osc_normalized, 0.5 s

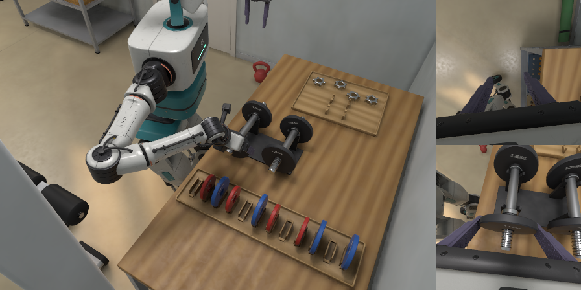R 326 -222 81, 16 55 -82, 96 -28 0, 123. L 270 480 158, 0 0 -100, 98 -17 0, 75. Base. Camera 470 -989 988, -17 63 -76, 97 25 -1

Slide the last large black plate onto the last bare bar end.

[0.019, 0.072, -0.004, 0.000, 0.000, 0.000, -0.75, 0.000, 0.000, 0.000, 0.000, 0.000, 0.000, -0.17, 0.000, 0.000, 0.000]
